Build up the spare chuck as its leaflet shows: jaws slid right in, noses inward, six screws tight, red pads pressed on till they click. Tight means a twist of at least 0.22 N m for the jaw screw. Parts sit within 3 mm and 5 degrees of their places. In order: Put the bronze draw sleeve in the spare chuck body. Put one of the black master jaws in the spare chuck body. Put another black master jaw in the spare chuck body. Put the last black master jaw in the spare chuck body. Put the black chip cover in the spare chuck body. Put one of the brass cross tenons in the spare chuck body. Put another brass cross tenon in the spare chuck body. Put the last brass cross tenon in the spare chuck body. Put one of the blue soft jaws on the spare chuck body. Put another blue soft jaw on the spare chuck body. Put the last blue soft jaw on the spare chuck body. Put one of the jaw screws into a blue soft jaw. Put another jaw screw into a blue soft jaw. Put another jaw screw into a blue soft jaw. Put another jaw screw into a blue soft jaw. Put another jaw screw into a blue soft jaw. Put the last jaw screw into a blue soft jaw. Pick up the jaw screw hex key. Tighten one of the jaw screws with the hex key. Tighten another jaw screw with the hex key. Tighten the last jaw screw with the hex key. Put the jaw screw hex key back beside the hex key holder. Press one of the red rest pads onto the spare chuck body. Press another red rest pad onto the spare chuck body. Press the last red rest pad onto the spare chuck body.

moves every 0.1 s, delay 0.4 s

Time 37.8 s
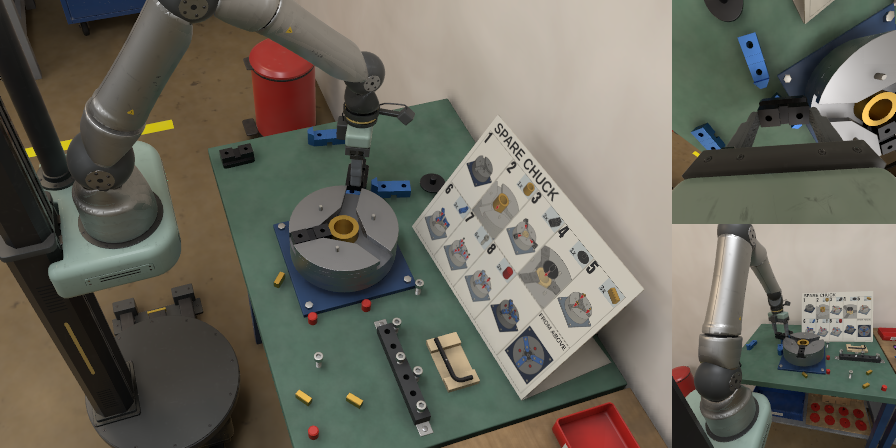C551 R516760498499599490488490401072e448646483

R499500498
R499500498
R499501498
R499500499
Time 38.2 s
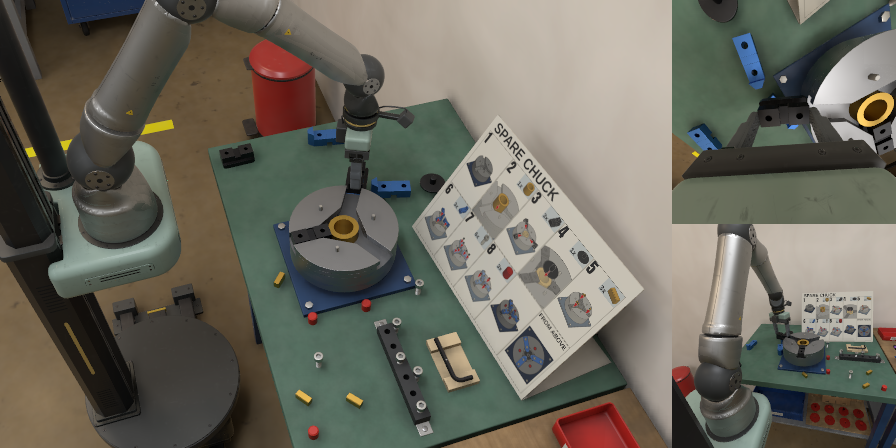C551 R515760497499599490488490401072e448646482

R499500499501500500500
R498500499
R498500498
R498500497502501500500
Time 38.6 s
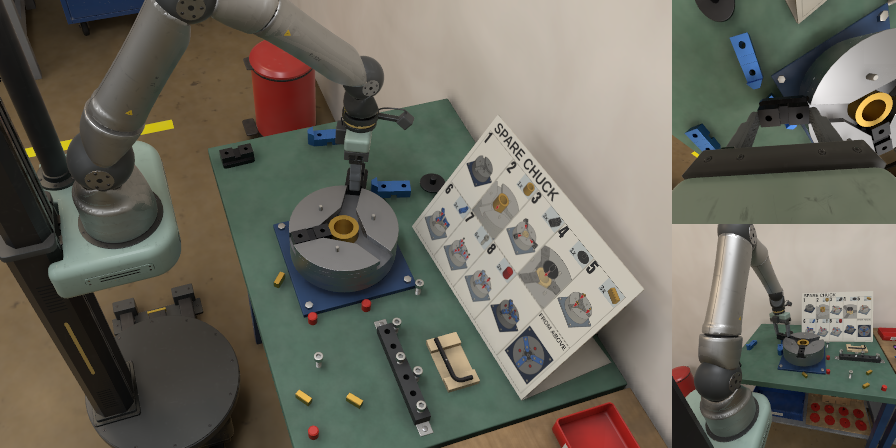C551 R515761496499599490488490401072e448646482

R499499497504503500500
R499499496504504500500
R499498496504504499500
R500498495504504499500
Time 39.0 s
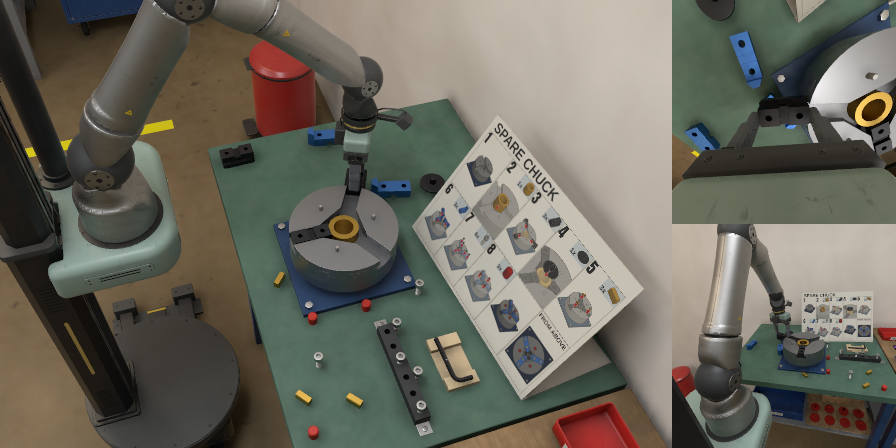C551 R515761496499600490488490401072e447646482

R500498494503504500500
R500498495502504500500
hold
hold
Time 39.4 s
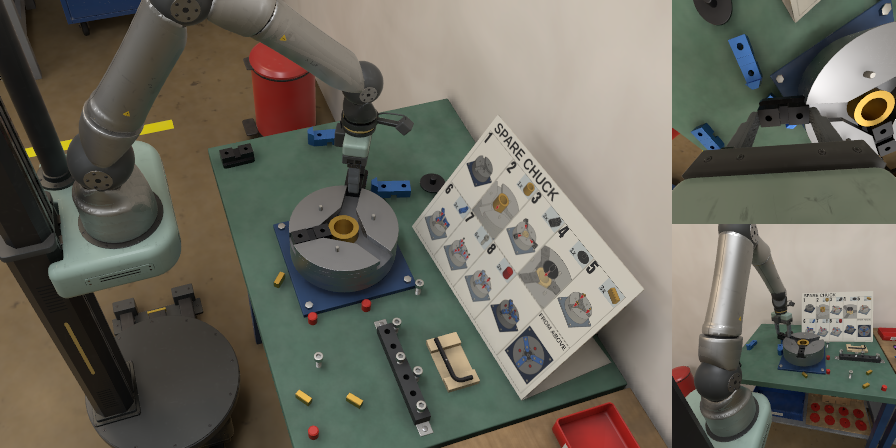C551 R515760494500600497483497402072e446645478

hold
R498499492
R497499483
R495499476e496497487
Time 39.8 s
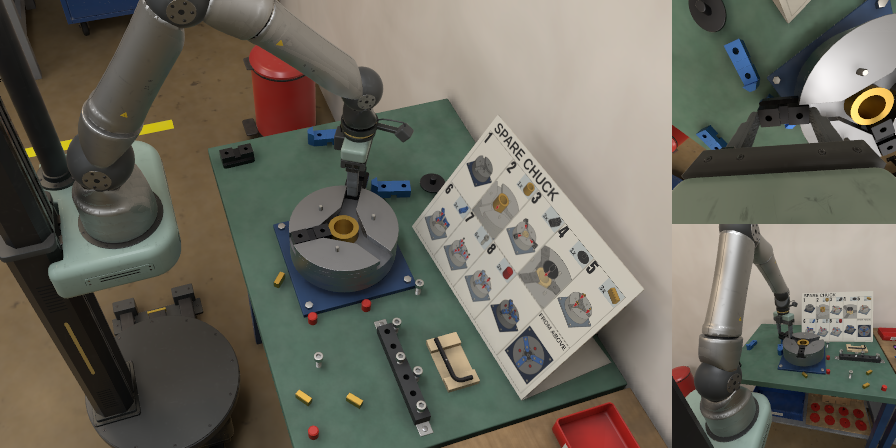C551 R515760492500600499479499402072e446645478

R495499475
R495499477
R496500481
R498500488
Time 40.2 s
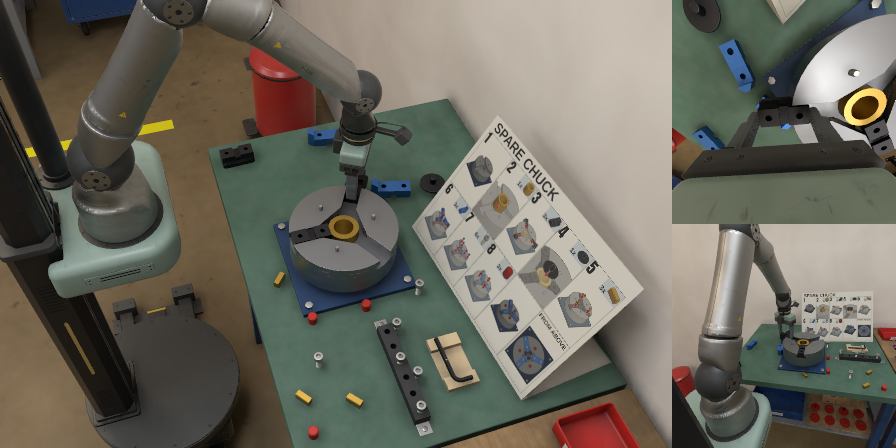C551 R514760488500600500479500402072e445644474

R498500493
hold
hold
hold
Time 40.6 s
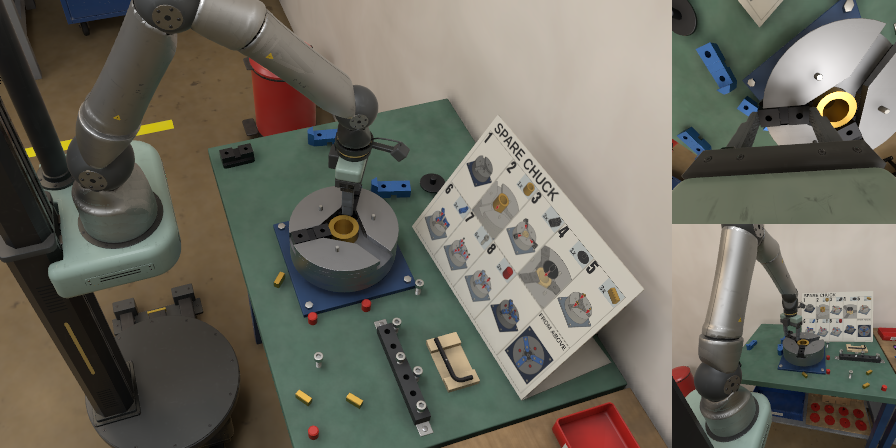C551 R512760478500600500479500402072e443643471

R500500500500500500510
hold
hold
hold
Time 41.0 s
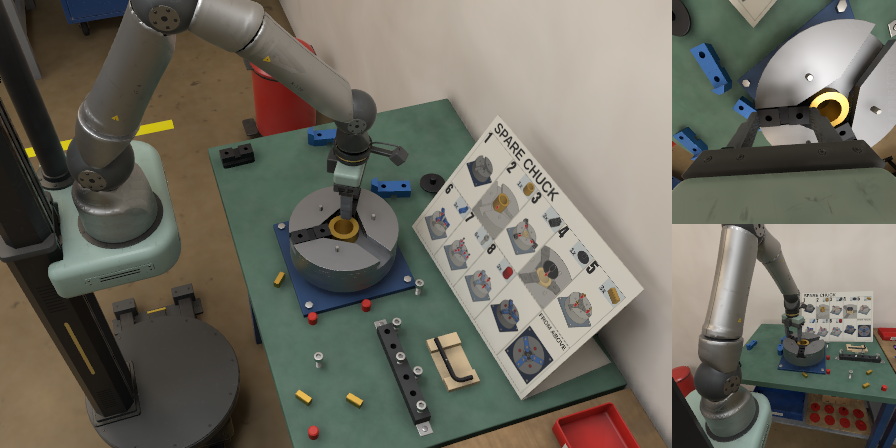C551 R512760478500600500479500402072e443643471

hold
hold
R500492500
R497483502500501500500
R487482510500506500500
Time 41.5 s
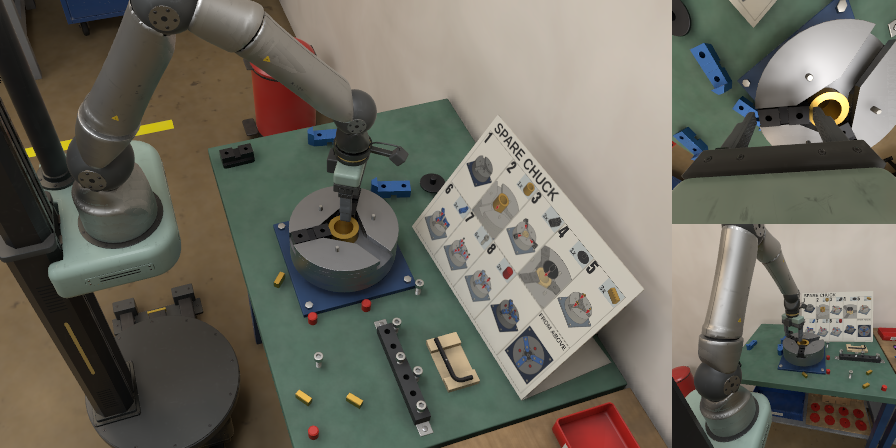C551 R512760478500600500479500402082e443643471

R476487520500511500503
R466497529500516500500
R459507534500519501500
R455512537500521501500
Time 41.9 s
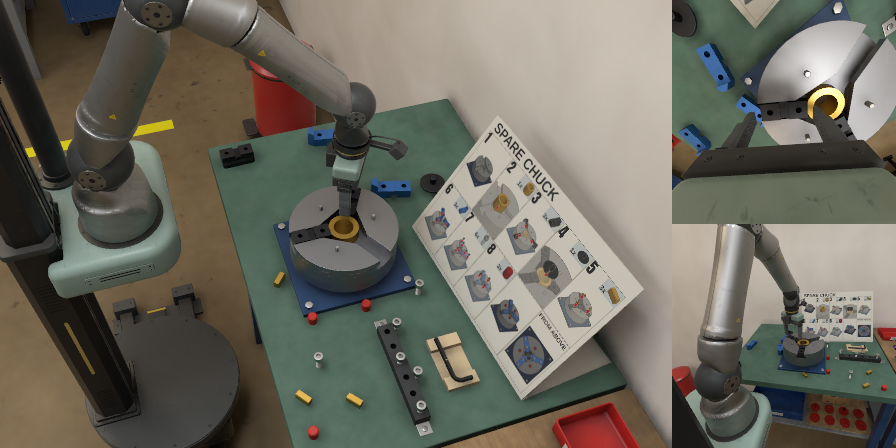C551 R509755479500600500475500403082e438640472

R453512538500522500500
R451512539500522500500
R451513539500523500503
R452513539500523500500
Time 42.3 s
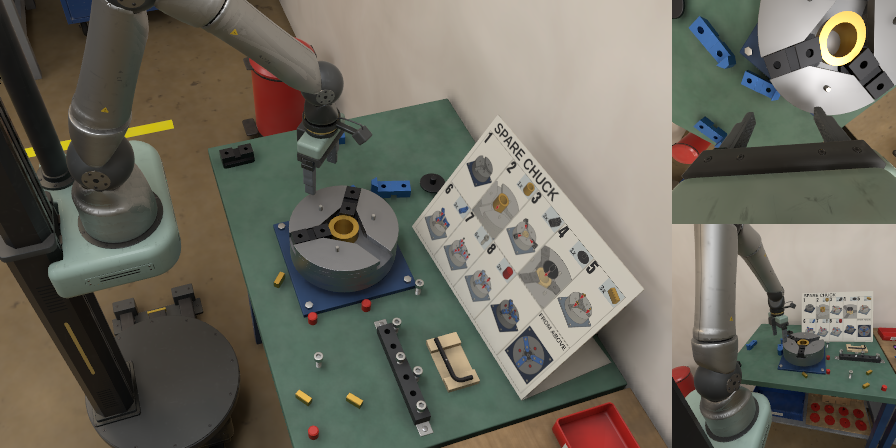C551 R492756494500600500449500414085e428636477

R453512539500522500500
R454512538501522501500
R457513535501521501500
R465516528500517500500
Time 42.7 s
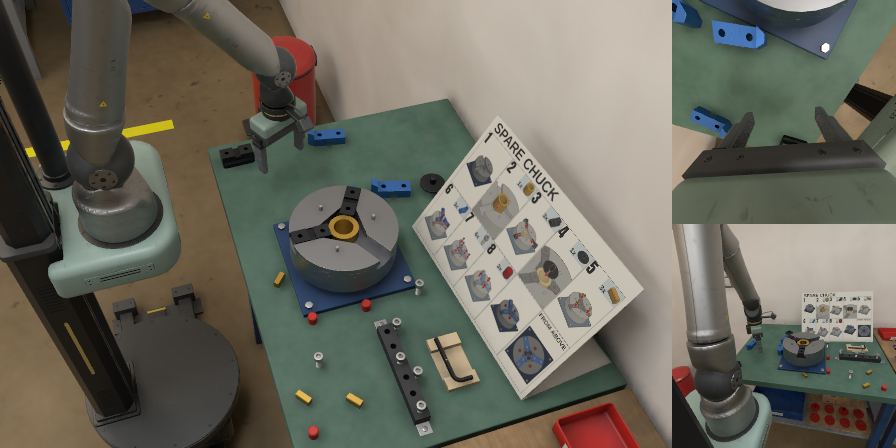C551 R471762511500600499423500436088e420634482

R475520521500512500500
R486519512
R495516504501502501500
R499509500
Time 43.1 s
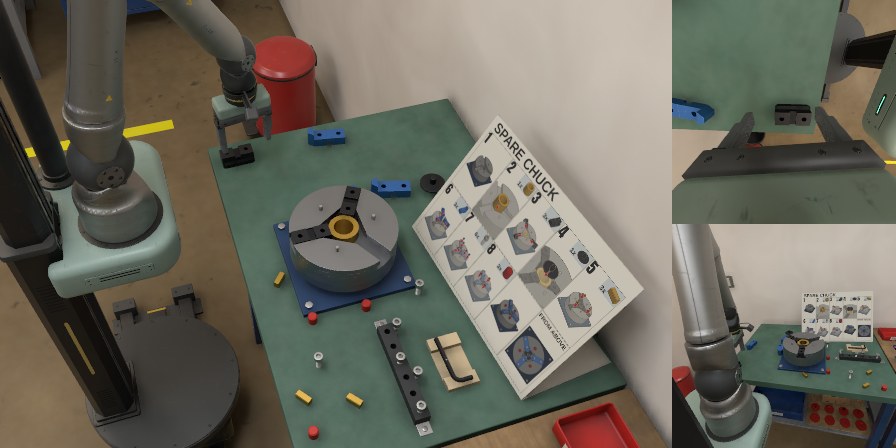C551 R452768526500600499408500462088e418635489

R500503500
hold
hold
hold
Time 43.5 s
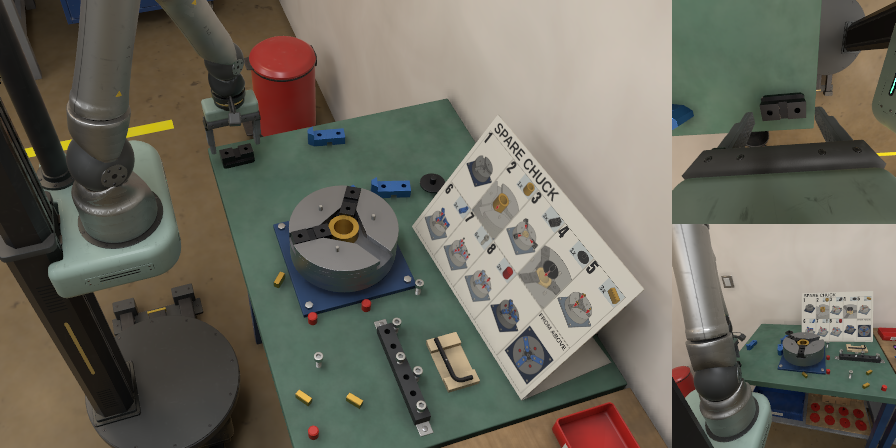C551 R449775529499600500406499467088e422637494

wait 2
R500504500
R500508501
R501510501
R501509501500500499500
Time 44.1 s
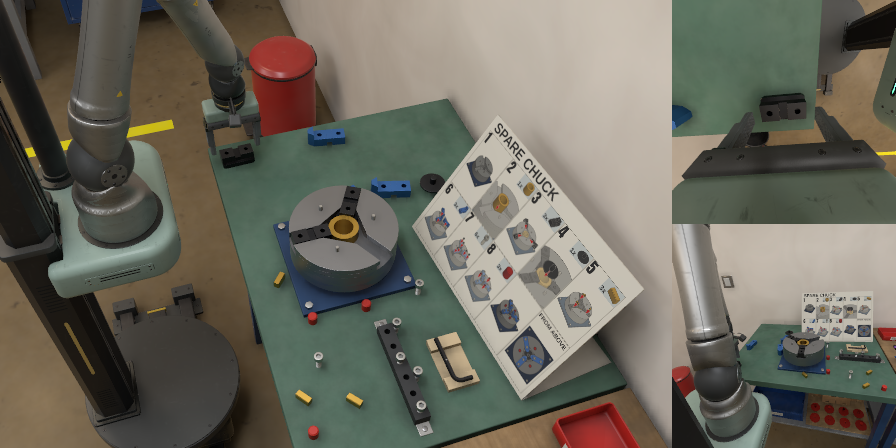C551 R449775529499600500406499467088e422637494

hold
R499501500
hold
R500500500500500500460
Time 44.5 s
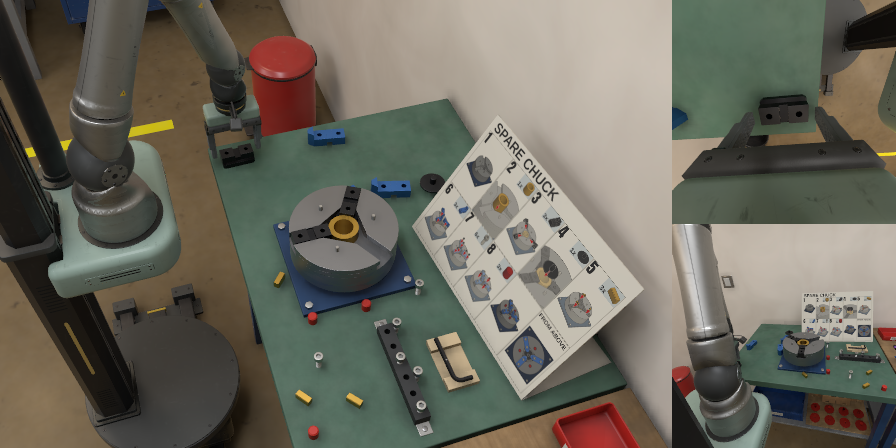C551 R449778530500600500406500467088e425639497

R500500500500500500460
R500500500500500500460
R500500500500500500490
R500500500500500500490
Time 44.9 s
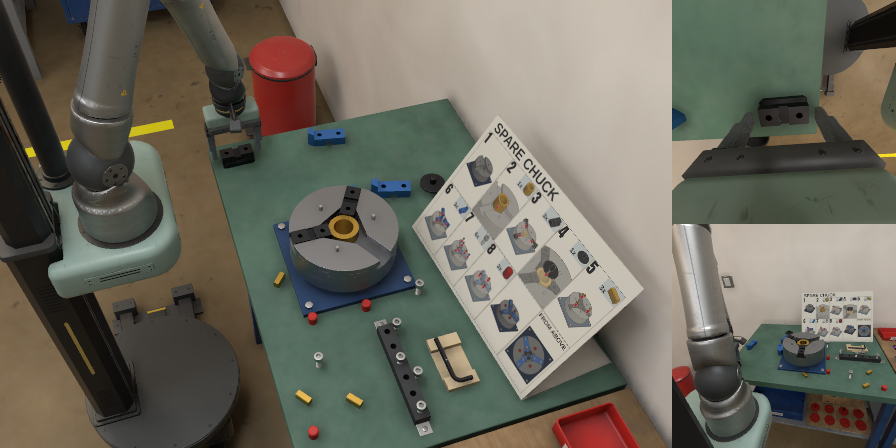C551 R449779530500600500406500467073e425639498

R500500500500500500490
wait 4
R500492500
R500481500
R501463500
R503448498500501500500
R509444490500503500500
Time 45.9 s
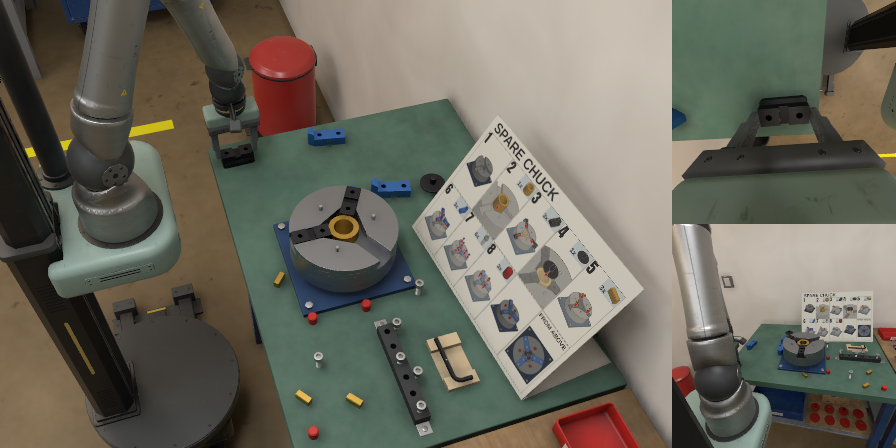C551 R449778530500600500406500467072e424638497

R518448481500506501500
R530463469500510501500
R539478460500512501500
R542489456499513501500
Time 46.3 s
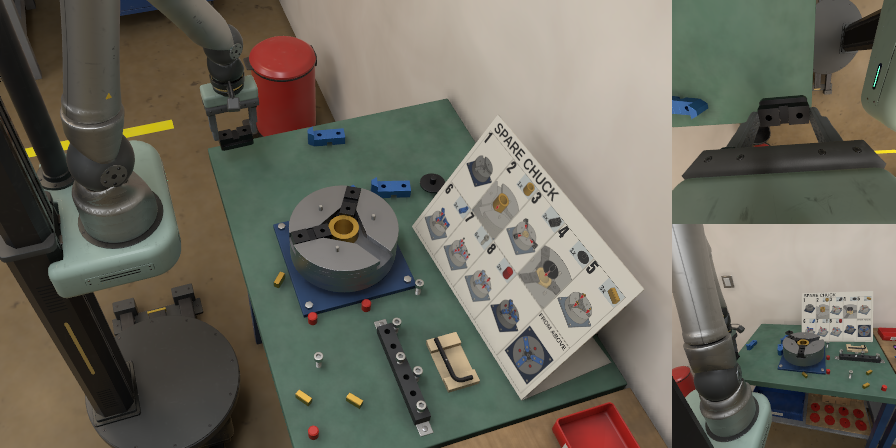C551 R451758528500600500405500469072e409633483

R543494455499514501500
R544496455499514501500
R544496454500514501500
R544495454500514501500
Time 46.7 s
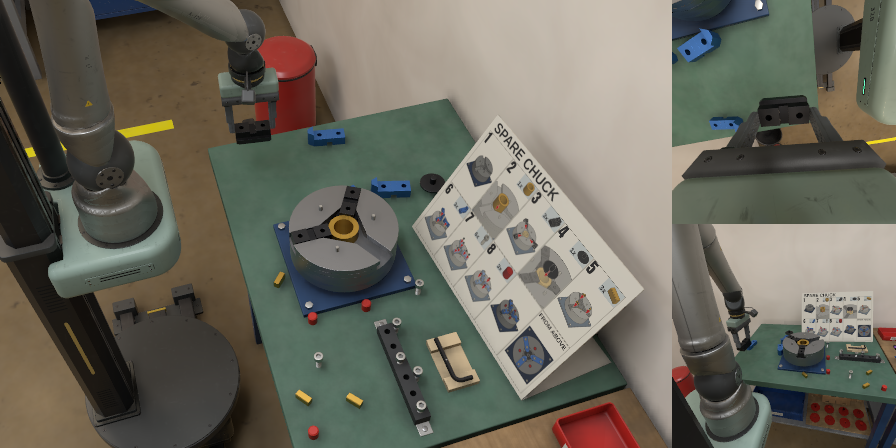C551 R463747514498600500402498482072e404632477

R543495454500514501500
R543496455500514501500
R544496455500513501500
R544495455500513501500
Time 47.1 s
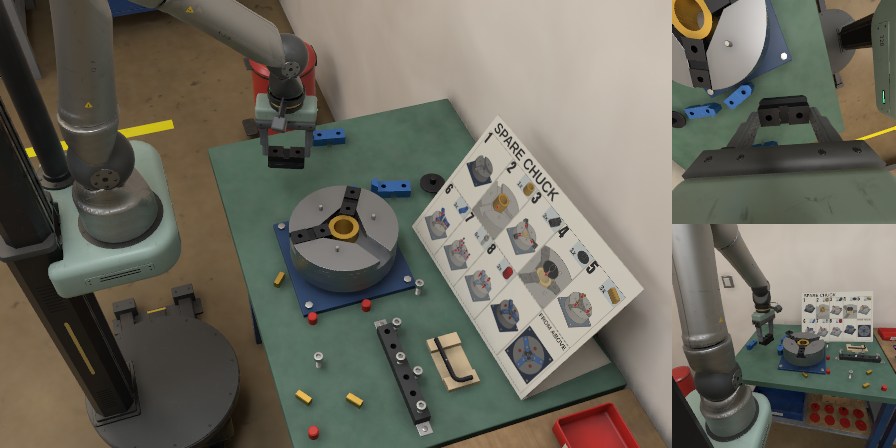C551 R484745492496600500400496506072e415633477

R543495455500514501500e536514491
R542495455500514501500e537516488
R543496455500513501500
R543496456500513501500
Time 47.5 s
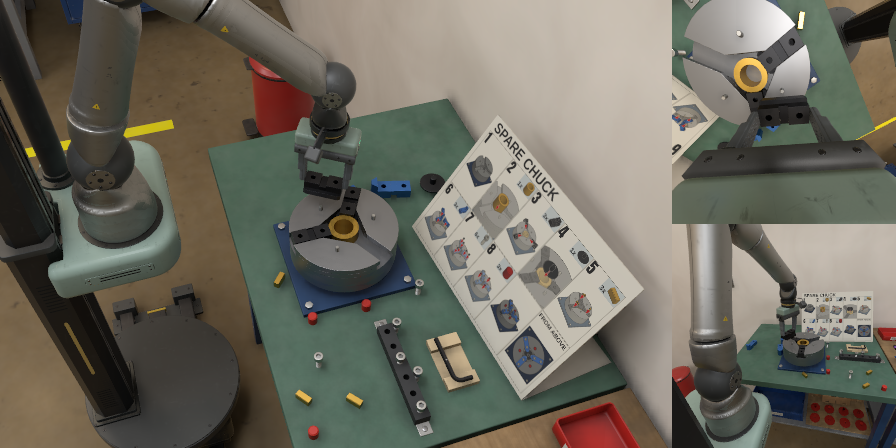C551 R504744472494600502404493526072e431637476

R541499457500513501500
R537508460500512500500
R532520466500511500500
R522530477500507500500
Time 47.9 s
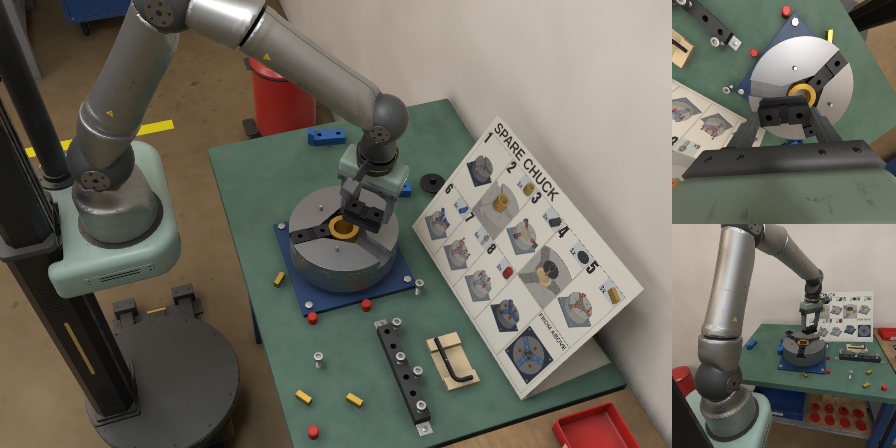C551 R520743455492600504410491543072e443643472

R511535489500503500500
R504528497
R501517500
R500507501
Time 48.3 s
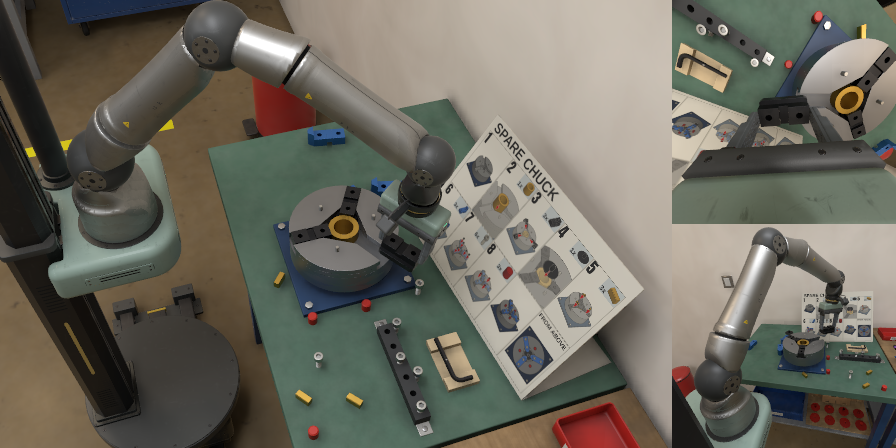C551 R535749438492599506419490558072e460655466

hold
hold
hold
hold
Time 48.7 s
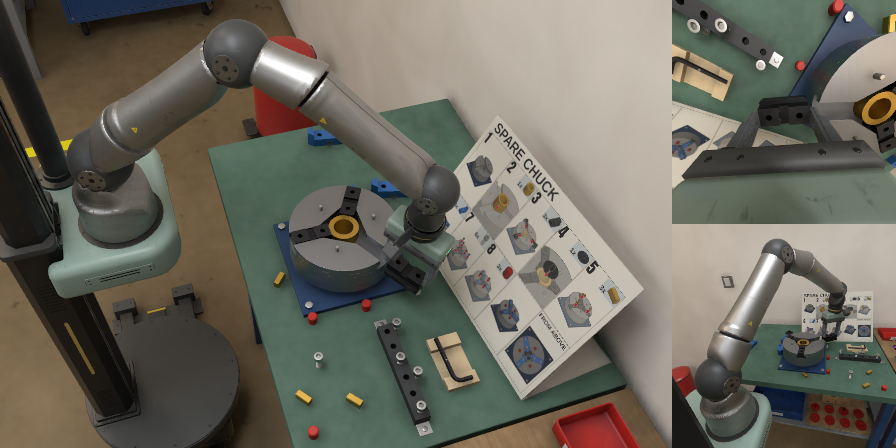C551 R537760436492599506420490560072e467661464

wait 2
R498499501
R497499502
R496498503
R496498503
R496498503
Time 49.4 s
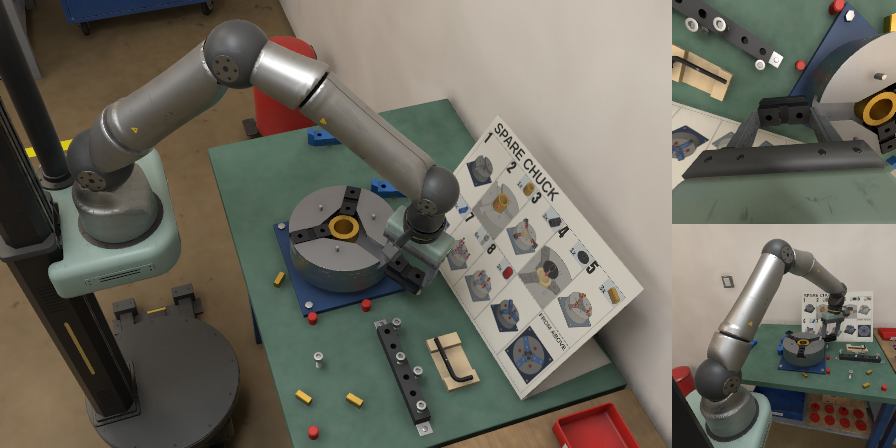C551 R537760437492600506420490559072e467661464

R496499503
R497499502
R498499501
R498500502501500500500
